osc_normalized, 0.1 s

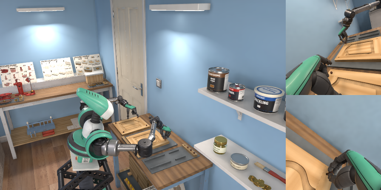R 642 -67 68, 0 0 -100, 99 11 0, 3, tips 15 37 124, 24 53 125, 6 56 125, -10 43 56, -22 41 51. L 495 305 108, 6 -41 -91, -68 65 -34, 72, tips 15 12 123, 15 -105 124, 6 -44 74, -10 -40 66, -21 -40 59. Base. Camera -81 -1460 1089, 33 86 -38, 93 -37 -2

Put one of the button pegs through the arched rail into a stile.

[-0.001, 0.000, -0.004, 0.000, 0.000, 0.000, 1.00, 0.000, 0.000, 0.000, 0.000, 0.000, 0.000, 0.000, 0.000, 0.000, 0.000, 0.000, 0.000, 0.000, 0.000, 0.000, 0.000, 0.000, 0.000, 0.000, 0.000, 0.000, -0.48, 0.000, 0.000, 0.000, 0.000, 0.000, 0.000, 0.000, 0.000, 0.000, 0.000, 0.000, 0.000, 0.000, 0.000, 0.000, 0.000, 0.000, 0.000]
